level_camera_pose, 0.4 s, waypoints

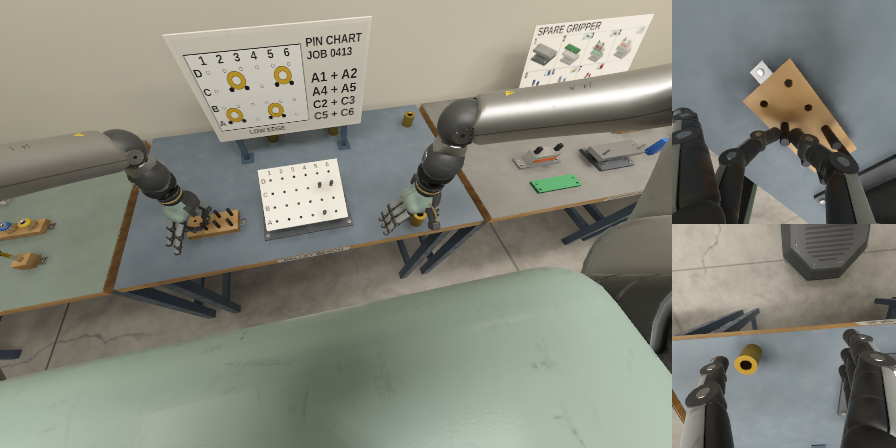R 210 568 330, 0 100 0, -98 0 -20, 126, tips 0 -75 145, 23 74 147, 0 74 147, -23 74 147. L -424 637 352, 0 100 0, 54 0 84, 8, tips 0 15 146, 23 -98 133, 0 -11 147, -23 -102 129. Base. Camera 1513, 0 87 49, 100 0 0
R552642332500600500402500480126t500500500i500500500m500500500r500500500 L394659338500600500554500584008t500500500i500500500m500500500r500500500 B500500500

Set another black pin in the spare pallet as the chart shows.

R553642332500600500402500480126 L394655338500600500554500584000t500486494i500508506m500521490r500509508 B500501500
